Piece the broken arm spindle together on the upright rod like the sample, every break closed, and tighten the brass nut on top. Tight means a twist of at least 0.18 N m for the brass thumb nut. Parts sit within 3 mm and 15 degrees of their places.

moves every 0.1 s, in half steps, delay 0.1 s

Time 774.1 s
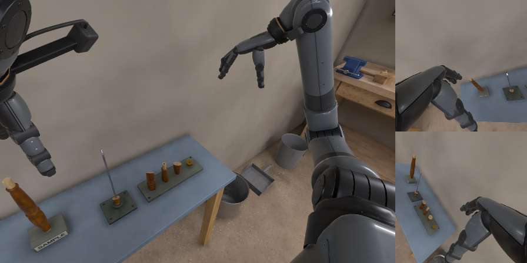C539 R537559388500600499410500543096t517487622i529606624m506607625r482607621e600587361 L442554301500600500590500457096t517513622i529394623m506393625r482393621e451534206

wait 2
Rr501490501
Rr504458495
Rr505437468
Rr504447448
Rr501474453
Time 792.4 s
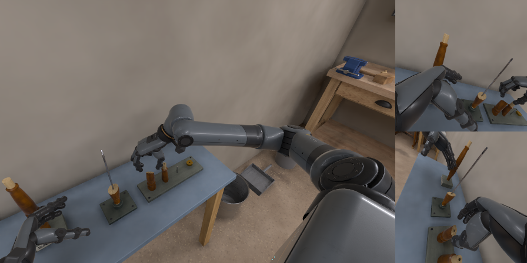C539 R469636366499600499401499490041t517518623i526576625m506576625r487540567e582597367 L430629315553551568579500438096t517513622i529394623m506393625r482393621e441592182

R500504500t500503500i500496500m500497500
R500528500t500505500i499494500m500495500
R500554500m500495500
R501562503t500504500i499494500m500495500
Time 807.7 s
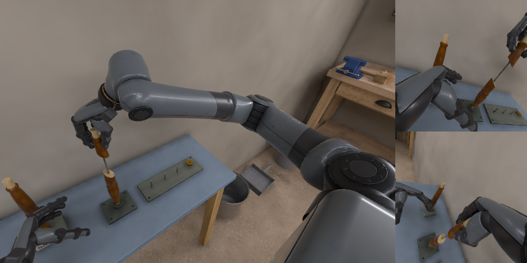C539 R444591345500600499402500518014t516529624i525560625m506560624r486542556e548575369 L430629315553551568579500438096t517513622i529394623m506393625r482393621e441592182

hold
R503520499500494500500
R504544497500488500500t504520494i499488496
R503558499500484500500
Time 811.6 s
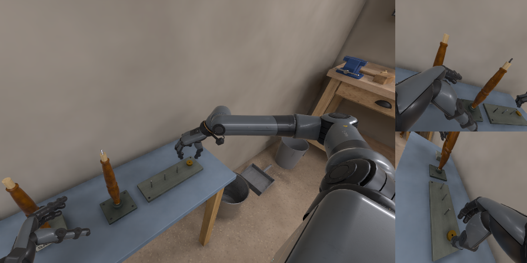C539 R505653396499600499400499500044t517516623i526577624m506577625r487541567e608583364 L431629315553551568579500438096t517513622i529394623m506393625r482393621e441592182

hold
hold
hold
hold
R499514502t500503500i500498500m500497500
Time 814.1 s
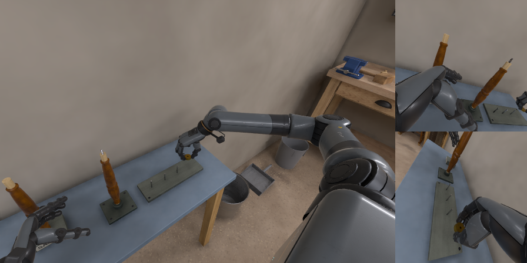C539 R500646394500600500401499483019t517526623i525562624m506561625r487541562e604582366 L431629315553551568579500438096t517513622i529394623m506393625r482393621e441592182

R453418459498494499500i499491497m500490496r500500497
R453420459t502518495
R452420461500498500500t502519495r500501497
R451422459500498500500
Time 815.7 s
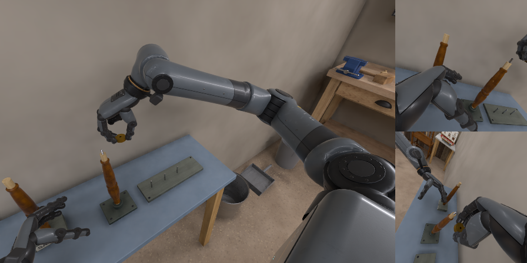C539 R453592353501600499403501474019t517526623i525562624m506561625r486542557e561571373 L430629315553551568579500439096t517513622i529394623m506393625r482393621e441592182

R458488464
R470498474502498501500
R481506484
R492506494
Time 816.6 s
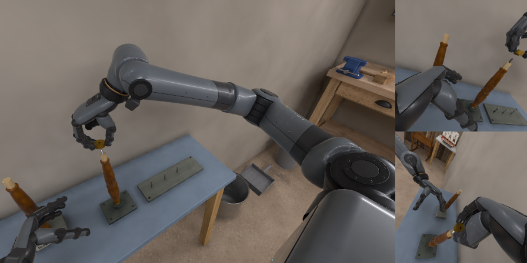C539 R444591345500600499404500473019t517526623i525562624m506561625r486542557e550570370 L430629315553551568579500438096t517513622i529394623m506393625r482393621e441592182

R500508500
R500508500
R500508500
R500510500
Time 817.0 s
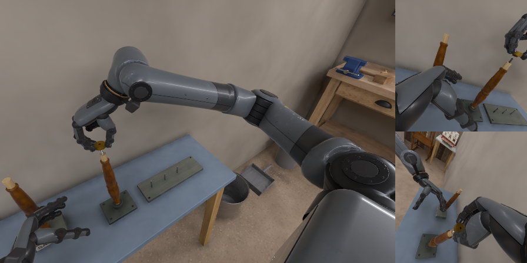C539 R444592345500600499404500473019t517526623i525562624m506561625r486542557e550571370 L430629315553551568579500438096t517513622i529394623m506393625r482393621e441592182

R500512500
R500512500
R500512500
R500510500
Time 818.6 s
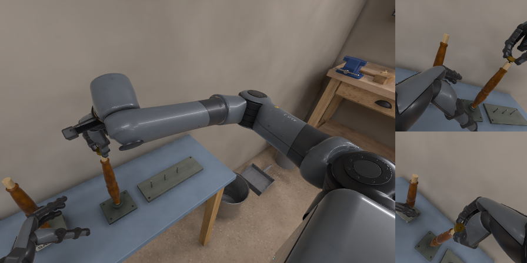C539 R443597346499600499432500573019t517526623i525562624m506562624r486542557e543571367 L430629315553551568579500438096t517513622i529394623m506393625r482393621e441592182

R501498498501546498500
hold
hold
hold
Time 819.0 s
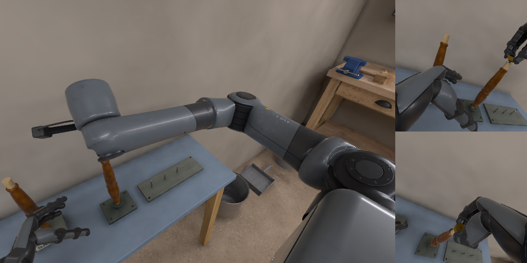C539 R443597346499600500455500589019t516526623i525561624m506562624r486542557e535570363 L430629315553551568579500438096t517513622i529394623m506393625r482393621e441592182

R501500498t501514497i500493498m500491497
R501500498500498500500t500505499i500498499m500497499
R501502503t500499500i500501500m500501500
R498506508t500499500i500501500m500501500
R481508515t500499500i500502500m500502500
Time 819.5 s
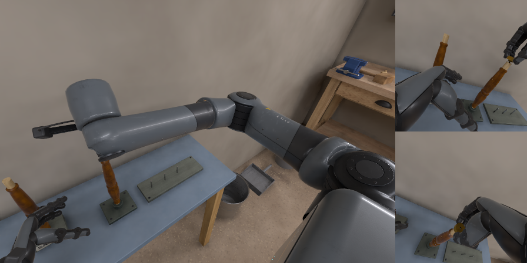C539 R443597346499600500454499589021t516525623i525562624m506562625r486542557e535570363 L431629315553551568579500438096t517513622i529394623m506393625r482393621e441592182

R465508523500498500500t500499500i500503500m500503500
R463504531500494500500t501499499i501508500m500508500r500499502
R470502539500494500500t501501499i501510500m500510500r500499505e498488499
R490502544500494500500t500504499r500498506
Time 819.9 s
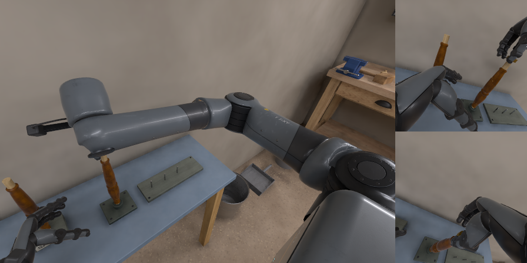C539 R437598349499600500452500588035t517514624i525566624m506566625r487542557e533570361 L430629314553551568579500439096t517513622i529394623m506393625r482393621e441592182

R512500539500494500500t498504499r500499506
R530500526500494500500r500499505
R539500506502492501500t494500500r500500504
R539502483502492501500t492495501
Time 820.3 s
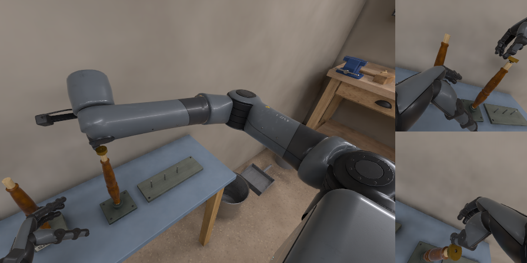C539 R438598356499600499448500586032t521525622i526574624m506574625r487540565e538569365 L430629315553551568579500439096t517513622i529394623m506393625r482393621e441592182

R529502463500492500500t493490501
R509502453500490500500t496486502
R489502455501492498500t500487501 L498500495
R471502468501492498500t503491501
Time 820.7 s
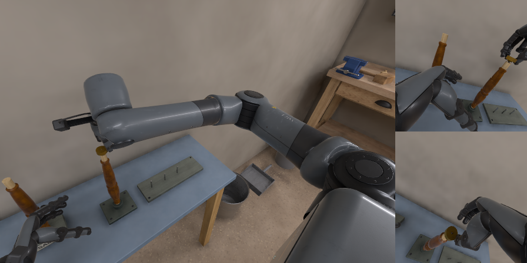C539 R444598352499600500444499583037t511520623i526574624m506574625r487540566e540571366 L431629315553551568579500438096t517513622i529394623m506393625r482393621e441592182

R462504491500492500500t505497501 L496500498
R464502514500494500500t504502501
R473500529500494500500t503504500
R492502539499494502500t502508500e512496508 L503500504
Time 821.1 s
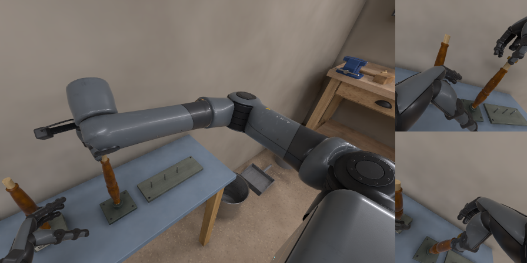C539 R436598348500600500440500580048t516509624i526574624m506574625r487540567e535570363 L430629314553551568579500439096t517513622i529394623m506393625r482393621e441592182

R509504540499494502500t500510499e525494517 L503500504
R527504531500494500500t497509499e537504520
R542504518500494500500e539508521
R546504498501494498500t492498500 L505498503
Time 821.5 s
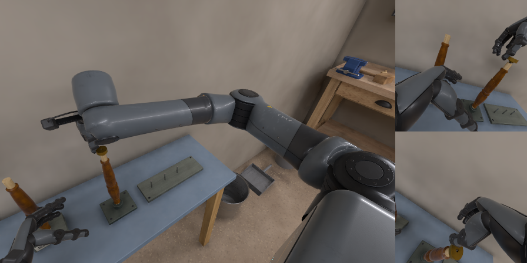C539 R436598355499600500436500577032t524526623i526574624m506574625r487540567e540570366 L430629314553550568579500439096t517513622i529394623m506393625r482393621e441592182

R539504474501492498500t491490501
R516504457500490500500t494486502
R494502453500492500500t497487501 L498500495
R471500464500492500500t501491501 L495502496
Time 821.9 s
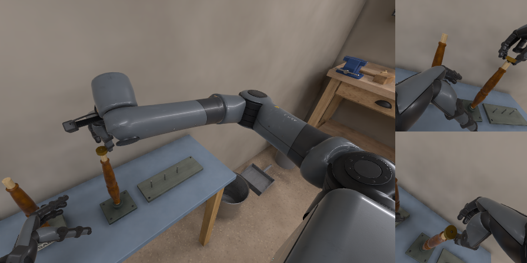C539 R443598352499600500433500574035t513522623i526574624m506574625r487540567e543571367 L431629316553551568579500438096t517513622i529394623m506393625r482393621e440592183

R458500482500492500500t504495500
R460500505500492500500t505500500 L498500499
R471502524500494500500t505505500
R487502536500494500500t504509500
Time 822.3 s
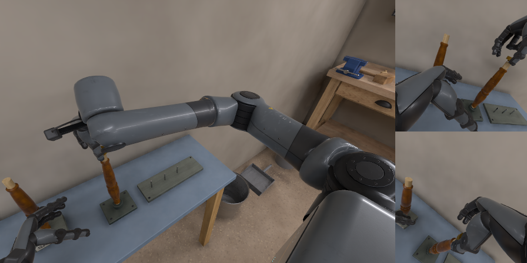C539 R436599347500600500429500570050t514507623i526574624m506574625r487540567e537570364 L430629314553551568579500438096t517513622i529394623m506393625r482393621e441592182

R504502542t501512500 L500500504
R522502537499494502500t497512500
R538502523500494500500t495508500e539498521 L503500504
R544502501500492500500t493501500 L505498503
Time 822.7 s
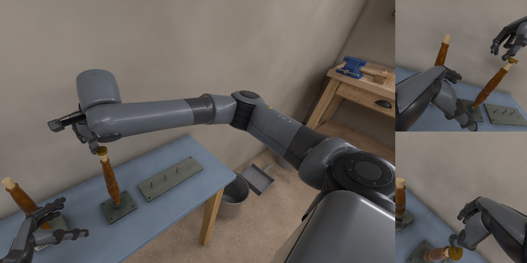C539 R435598354499600499426500567034t523523623i526574624m506574625r487540567e541570366 L430629314553550568579500439096t517513622i529394623m506393625r482393621e441592182

R539502479500492500500t493494501
R522502459500492500500t495490501
R501502452500492500500t498488501
R480502459500492500500t502490501 L496502494
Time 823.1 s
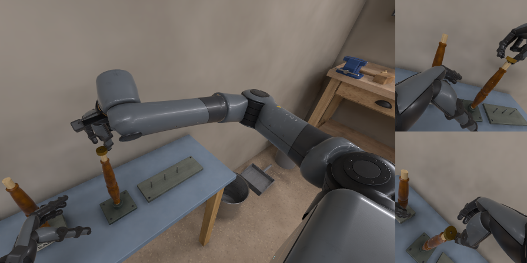C539 R442598352499600500423500564033t513524623i526574624m506574625r487540567e545571368 L431629316553551568579500438096t517513622i529394623m506393625r482393621e440592182

R463500475500492500500t505495501
R459500498500494500500t507500500
R463502517500494500500t506506500
R480502532500494500500t504510500
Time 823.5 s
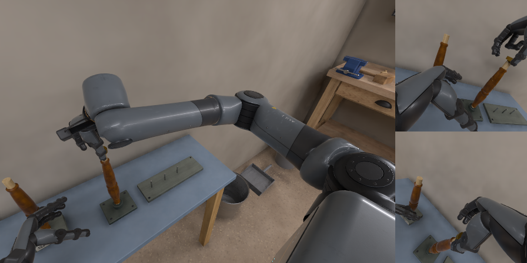C539 R436598346500600500420500559050t515507624i526574624m506574625r487540567e539571365 L431629314553551568579500438096t517513622i529394623m506393625r482393621e441592182

R499500539499494502500t501511499 L500500504
R519500538499494502500t497510499
R533500527500494500500t495506499
R543504508501494498500t493499500 L505498504
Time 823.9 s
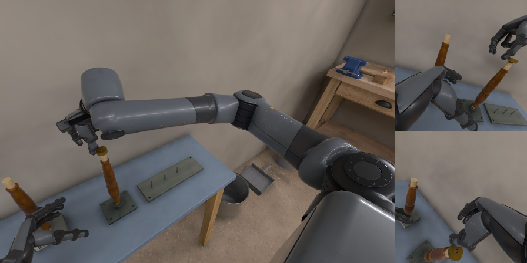C539 R433598352499600499417500556035t524522623i526574624m506574625r487540567e540571366 L430629314553550568579500439096t517513622i529394623m506393625r482393621e441592182

R543504485500492500500t492492501e537500516 L505498503
R530504466500492500500t494486502
R511504454500492500500t497483503 L501500494
R487504458500492500500t501486502 L498500495
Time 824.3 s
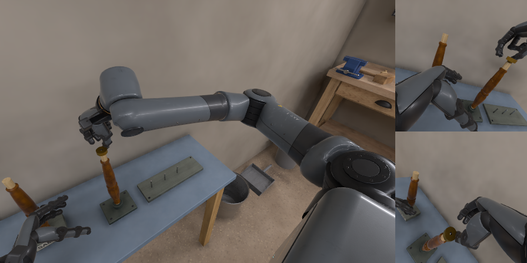C539 R442598351499600499415500552035t512523622i526574624m506574625r487540567e547571368 L431629316553551568579500438096t517513622i529394623m506393625r482393621e441592182

R467502468500492500500t504492501 L495500496
R459502489500492500500t506498500
R460502509500494500500t506505500 L498500499
R474500527500494500500t504510500
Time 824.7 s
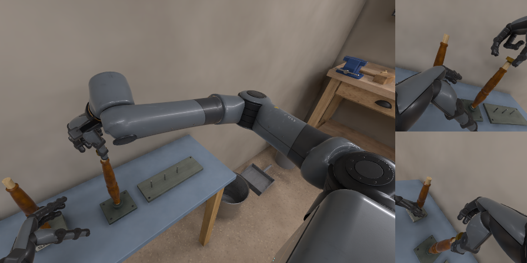C539 R436599345500600499412500547052t514505624i526574624m506574625r487540567e542571366 L430629315553551568579500438096t517513622i529394623m506393625r482393621e441592182

R491500538500494500500t501513500 L501500503
R514502540500494500500t498512500 L502502505
R533504534500494500500t495509499
R544506515500494500500 L505498504
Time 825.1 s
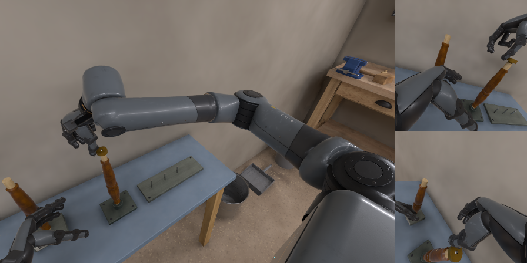C539 R432598350500600499410500543037t524520623i526574624m506574625r487540567e541570366 L430629314553550568579500439096t517513622i529394623m506393625r482393621e441592182

R547506494500494500500t492494501
R538506472500492500500t494487502
R522506455500492500500t497483502
R507502463500494500500t501486501 L498500495
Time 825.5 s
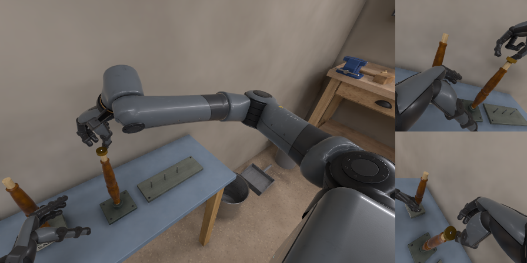C539 R441599351500600499408500540031t513526622i526574624m506574625r487540567e548572369 L431629316553551568579500438096t517513622i529394623m506393625r482393621e441592182

R498502481t503491501
R498502495t503499501 L497500496
Rt502505500
Rt502507500 L502500501
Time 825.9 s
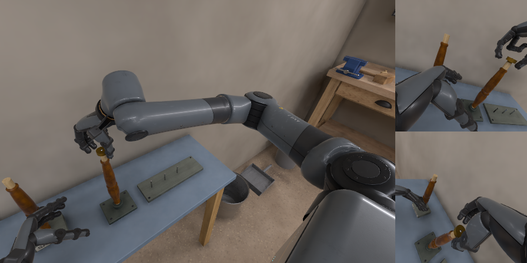C539 R441599346500600499407500537044t515513624i526574624m506574625r487540567e548572369 L430629314553551568579500438096t517513622i529394623m506393625r482393621e441592182

R502498501 L502500501
Rt501504500 L501500503
R491500496t501504500
R476500486500496500500t501505499
